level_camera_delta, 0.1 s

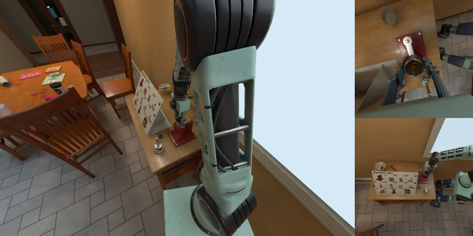R 14 533 455, 0 100 0, 47 0 -88, 53. Base. Head -8 48. Camera 699, 0 74 67, 100 0 0

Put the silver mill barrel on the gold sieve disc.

R500500500500500500515
